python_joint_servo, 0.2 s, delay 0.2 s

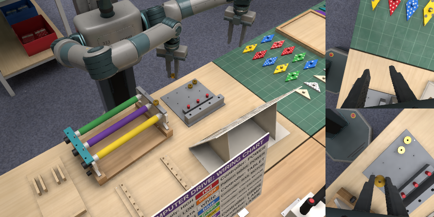R joints 114 -5 -89 106 -67 82 -23, 377 158 999, 0 0 -100, 74 67 0, 23. L joints 121 83 -89 117 110 -116 -21, 397 499 1059, 0 0 -100, 87 50 0, 45. Torso joints 601. Base. Camera 1224 -318 1902, -58 28 -76, 49 87 -6
right.servo_j([1.990, -0.081, -1.552, 1.854, -1.176, 1.437, -0.396])
right.gripper.move(0.023)
left.servo_j([2.116, 1.442, -1.551, 2.046, 1.913, -2.029, -0.365])
left.gripper.move(0.045)
torso.move(0.601)
base.move(0.000, 0.000, 0.000)

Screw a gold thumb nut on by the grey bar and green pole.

right.servo_j([1.967, -0.030, -1.480, 1.873, -1.174, 1.523, -0.744])
right.gripper.move(0.000)
